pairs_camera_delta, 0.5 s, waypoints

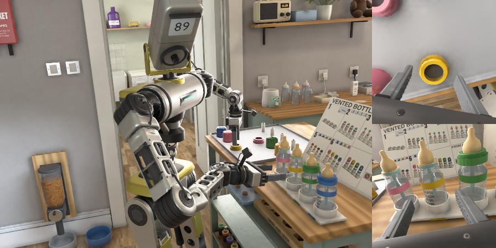R 308 165 1170, 94 -1 34, 33 25 -91, 70. L 239 78 1625, 6 96 29, -28 29 -91, 72. Base. Camera 598, -6 -96 -28

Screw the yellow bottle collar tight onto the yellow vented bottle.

R: position x=+1 y=+0 z=+0 | L: position x=+0 y=+28 z=+9 rotation rx=+0.0 ry=+0.0 rz=+0.1 | base forward=+0 left=+0 turn_left=+0.0
